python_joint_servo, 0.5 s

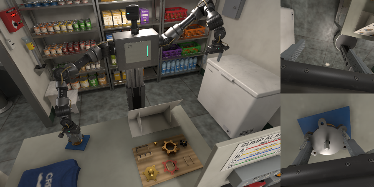R joints 75 59 -116 65 -52 8 -58, 472 -595 74, 0 1 -100, -35 -94 -1, 80. L joints -6 131 3 115 -66 35 126, 371 518 480, 0 0 -100, 0 -100 0, 110. Torso joints 939. Base. Camera 1247 -250 1023, -76 17 -63, 25 97 -4
right.servo_j([1.318, 1.030, -2.016, 1.139, -0.904, 0.146, -1.021])
right.gripper.move(0.080)
left.servo_j([-0.097, 2.292, 0.053, 2.007, -1.157, 0.609, 2.195])
left.gripper.move(0.110)
torso.move(0.939)
base.move(0.000, 0.000, 0.000)

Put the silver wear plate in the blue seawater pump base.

right.servo_j([1.318, 1.024, -2.019, 1.133, -0.908, 0.142, -1.019])
right.gripper.move(0.095)
